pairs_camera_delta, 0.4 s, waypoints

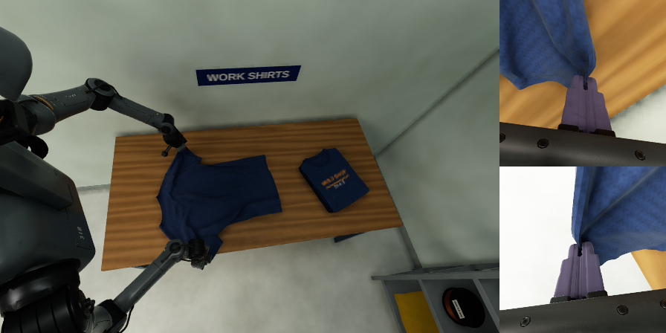R -212 444 1099, 0 57 82, 25 -80 55, 3. L -385 -102 1352, -2 21 98, -64 -75 15, 3. Base. Camera 1271, 8 -44 -89

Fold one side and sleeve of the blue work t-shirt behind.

R: position x=-2 y=+12 z=-6 rotation rx=-0.6 ry=+1.4 rz=+1.1 grip=-3 | L: position x=-9 y=-8 z=+4 rotation rx=+1.0 ry=-0.3 rz=-1.4 grip=-1
